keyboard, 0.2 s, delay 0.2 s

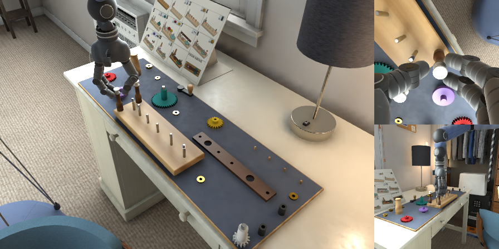R -225 580 831, 0 100 0, -100 0 0, 19, tips 0 -22 177, 15 20 178, -15 20 178. Base. Camera 701, -1 66 75, 100 1 0

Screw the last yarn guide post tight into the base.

> w1 q18
